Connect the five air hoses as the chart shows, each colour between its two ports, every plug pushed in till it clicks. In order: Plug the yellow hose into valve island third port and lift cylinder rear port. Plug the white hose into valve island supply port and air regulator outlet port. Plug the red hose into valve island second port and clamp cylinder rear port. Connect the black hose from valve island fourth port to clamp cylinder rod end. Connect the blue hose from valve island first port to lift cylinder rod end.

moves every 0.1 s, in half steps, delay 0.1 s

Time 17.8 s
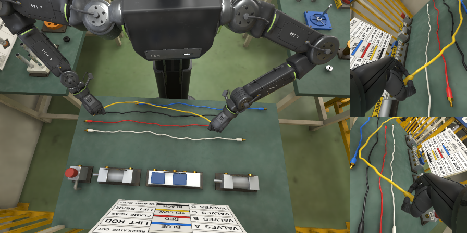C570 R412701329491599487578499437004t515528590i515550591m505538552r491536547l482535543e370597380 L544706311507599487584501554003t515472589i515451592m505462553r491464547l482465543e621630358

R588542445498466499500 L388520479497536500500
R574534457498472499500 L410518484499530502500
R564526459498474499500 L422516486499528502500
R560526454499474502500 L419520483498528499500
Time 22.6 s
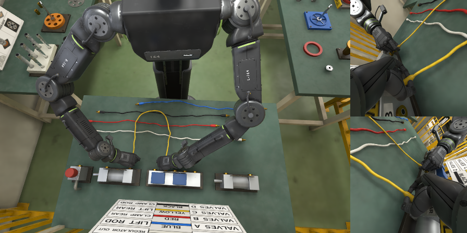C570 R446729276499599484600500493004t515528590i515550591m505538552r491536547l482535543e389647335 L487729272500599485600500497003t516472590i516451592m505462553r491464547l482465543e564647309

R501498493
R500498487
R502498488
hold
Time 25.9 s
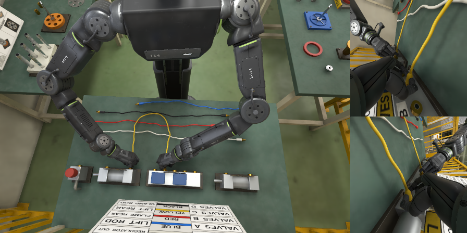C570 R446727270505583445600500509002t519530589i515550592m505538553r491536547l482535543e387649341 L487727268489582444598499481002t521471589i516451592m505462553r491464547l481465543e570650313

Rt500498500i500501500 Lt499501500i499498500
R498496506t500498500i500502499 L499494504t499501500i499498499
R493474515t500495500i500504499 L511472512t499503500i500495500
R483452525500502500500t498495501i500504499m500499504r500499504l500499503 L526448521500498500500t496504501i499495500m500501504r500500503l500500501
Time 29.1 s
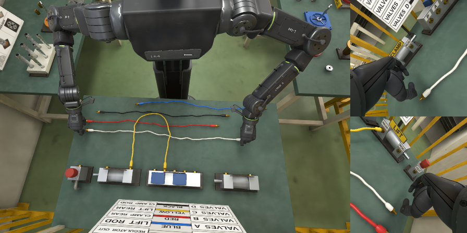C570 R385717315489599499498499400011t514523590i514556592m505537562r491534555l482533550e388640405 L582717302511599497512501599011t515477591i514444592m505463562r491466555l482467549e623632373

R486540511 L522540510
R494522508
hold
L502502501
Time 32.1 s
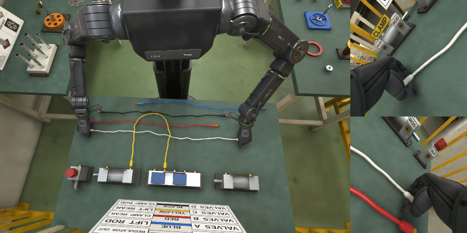C570 R385738317490599501493500400007t514526590i515553592m505537562r491534555l482533550e394652400 L584738303510599499506501600006t515474591i515447591m505463562r491466555l482467550e615648375

Rt500498500i500498499 Lt500502499i500501500
Rt500502498i500496497m500500499r500500499l500500499 Lt500498498i500504498m500500499r500500499l500500499
Rt501506497i501493496m500500497r500500497l501500498 Lt501494497i501506497m500500497r500500497l500500498
Rt501508496 Lt501493497i501507497l501500498
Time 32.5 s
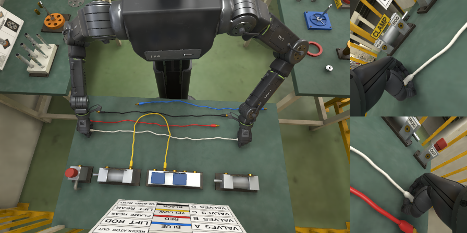C570 R385738317490599501493500400006t514526590i515551591m505537562r492534555l482533549e394652400 L584739303510599499506501600006t514474590i515449591m505463561r492467555l482467550e615648375

Rt501508497i501493498m500500497l501501498 Lt501492497i501507497m500500497l501500498
Rm500500497r500500498l501500498 Lm500500497r500500498l501500498
Rt501508497r500500498l500500498 Lr500500498
Ri501493497m500500497r500500498l500500498 Li501507498m500500497r500500498l500500498
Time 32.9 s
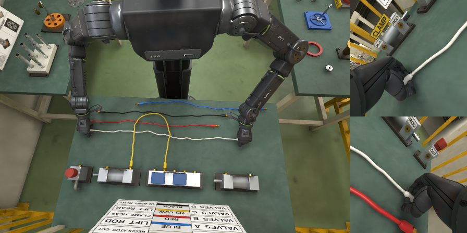C570 R385738317490599501493500400004t515527590i515549591m505537558r492534552l483533547e394652400 L584739304510599499506500600003t515473590i515450590m505463557r492467552l483467547e615648375

Rt501509497i501492497r500500498l500500498 Lt501493497r500500498l500500498
hold
Rt501509496m500500498r500501498l500501498 Li501507497m500500498r500500498l500499498
Re512510504
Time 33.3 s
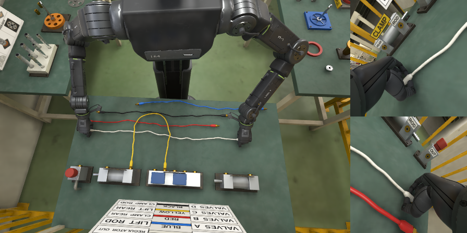C570 R385738317490599501493500400003t515527590i515549592m505537555r492533550l482533545e394652400 L584739304510599499506501600003t515472590i515450591m505463555r492467550l482467545e615648375

Re536528513
Rm500501499r500501499l500501499e563546517
R499500502e584560517 Lm500499499r500499499l500499499
Re599568511
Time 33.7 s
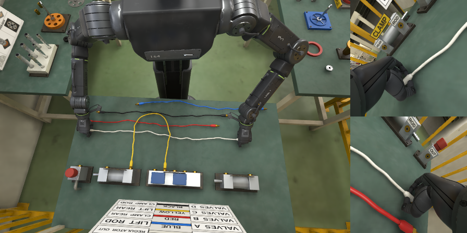C570 R384738317490599501493500400003t515527590i515549592m505537554r492535548l482534543e398656402 L584739304510599499506500600003t515473590i515450591m505463554r492467549l482466544e615648375

Re611572500
R502498501r500501499e612568488 L500498500
R499482502499494502500e577544490 L496480502500504500500r500499499l500499500
R494462501499486502500e526512500 L490458502500510500500
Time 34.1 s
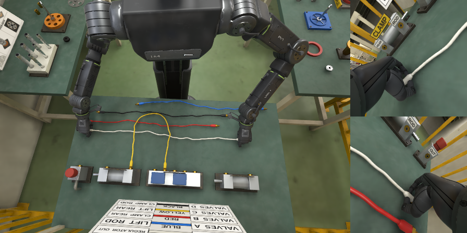C570 R384738317490600501493500400004t515527590i515549592m505538553r492535548l482535543e415667403 L584739304510599499506500600004t515473590i515450591m505462553r492466548l482465543e615648375

R487446500499474502500 L479438506500522500500
R482438501499464502500 L468428510498534499500
R478436502499458502500 L459424513498544499500r499499500
R475436503499454502500 L452424515498548499500
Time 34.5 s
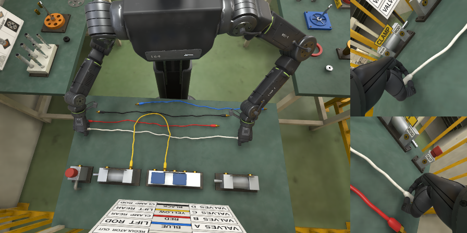C570 R383731316489599499505500400004t515528590i515549592m505538553r492536547l482535543e415666404 L582731304510599498515501599004t515472590i515450591m505462553r492465547l482465543e618641375

R472436500499452502500 L448426517498548499500
R470436499499452502500 L444432519498548499500
R467438499499452502500 L438438519498550499500
R466438498498452499500 L432442520498550499500
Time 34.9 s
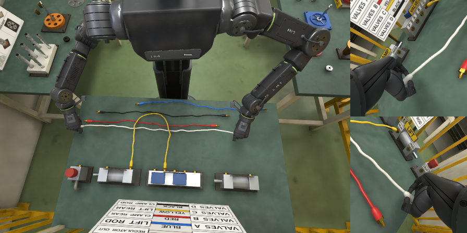C570 R378719317488599495533499406004t515528590i515549592m505538553r492536547l482535543e399654405 L572717307511599493544501590004t515472590i515450591m505462553r491464547l481464543e623630372

R465438495498452499500 L428448519498550499500
R468438492497452500500 L422456517498550499500
R474440484499452502500 L417468510499550502500
R482446475499452502500 L413482502499550502500
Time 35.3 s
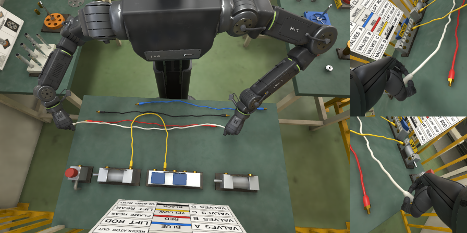C570 R373711316490599492555499416003t515528590i515549592m505538553r492536547l482535543e392649402 L562710309510599490564501577004t515472590i515450591m505462553r491464547l481464543e624628370

R501470467499452502500 L414496492500550500500
R520496462499452502500 L413506484498550499500e474550443
R536520462499452502500 L418516475498550499500e469550434
R545532464499452502500 L423522468498548499500e465546426
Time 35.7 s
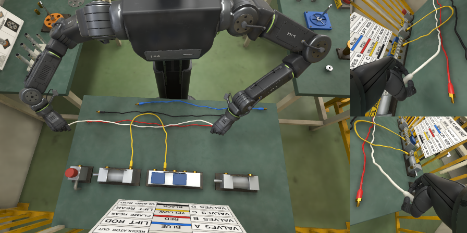C570 R372705311491599488575499434003t515528590i515549592m505538553r492536547l482535543e386646395 L548709309507599487583501556003t515472590i515450591m505462553r491464547l481464543e621635364

R545538467499452502500 L429528461498548499500
R544540468497452500500 L431532458497548500500
R544540468497452500500e486506435 L435536453497550500500
R541542469497452500500e484498431 L438536450497550500500
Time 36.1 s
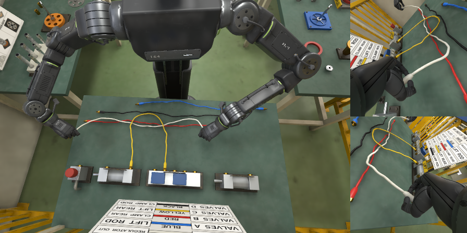C570 R379711305494599486590499457003t515528590i515549592m505538553r492536547l482535543e384648385 L536713303504599485595501532003t515472590i515450591m505462553r491464547l481464543e615642352

R538544469499452502500t501508497i502491495e488500426 L443538446498548499500i502508496
R534546468499454502500e494506421 L447538444498546499500
R525544466499462502500e499506425 L456538449498536499500
R518540468499474502500e502506434 L468532454497524500500
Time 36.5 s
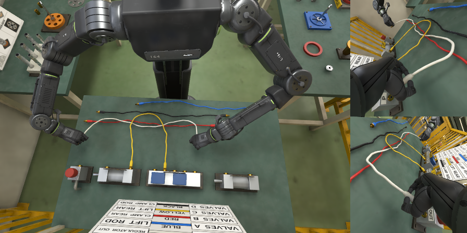C570 R386720298498599484599499485003t515528590i516549592m505538553r492536547l482535543e382649370 L525721293500599483600501502003t515472590i516451591m505462553r491464547l481464543e603646334

R510526478499486502500e501504454 L481522469
hold
hold
L502500501
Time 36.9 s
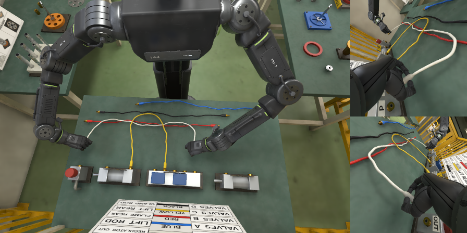C570 R388724295499599484600500494003t515528590i516549592m505538553r492536547l482535543e382649365 L521724288498598483600501495003t515472590i516451591m505462553r491464547l481464543e599648331

hold
hold
hold
hold
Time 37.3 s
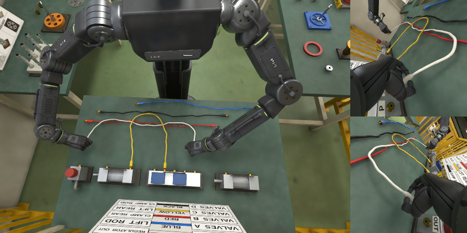C570 R388724295499599483600500494003t515528590i516549592m505538553r492536547l482535543e382649365 L522724288498598482600501495003t515472590i516451591m505462553r491464547l481464543e599648331

hold
L505500504
R503498503
hold
hold
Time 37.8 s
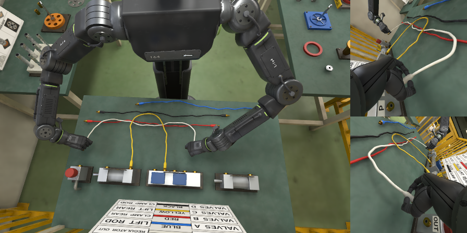C570 R388724295499599483600500494003t515528590i516549592m505538553r492536547l482535543e382649365 L522725288498598482600501495003t515472590i516451591m505462553r491464547l481464543e599648331

L500498503
hold
R499502494 L502502494
R496510473 L507514472501496498500
R492518455497500500500 L511522452501494498500
R491522444e522516431 L512526440501492498500
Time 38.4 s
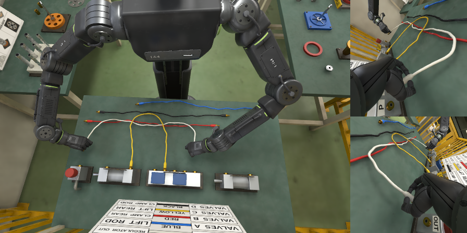C570 R388725293499599483600500494003t515528590i516549592m505538553r492536547l482535543e383650363 L522725286499598483600501495003t515472590i516451591m505462553r491464547l481464543e598648330

R490520443e521510427 L511524439
R490514448e520504431 L508516445500494500500
R492506455 L507510457t501493498i500508495
R495500465 L505504465
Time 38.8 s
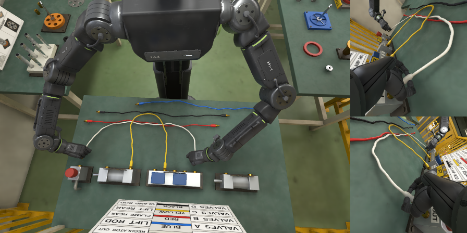C570 R386728284500598482600499494003t515528590i516549592m505538553r492536547l482535543e386653352 L524729277500599484600500499003t515472590i516451591m505462553r491464547l481464543e593650327

R499498473 L500500474
R500496477e507494469 L501500480
R501496483e504492475 L500498484t502492496i501506497
hold
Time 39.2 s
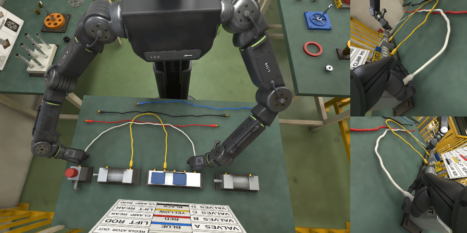C570 R385729278499598482600499494003t515528590i516549592m505538553r492536547l482535543e388653344 L524730271500599484600500500004t515473591i516452590m505462553r491464547l481464543e590651325

R503498497499500502500
R503498500
hold
hold
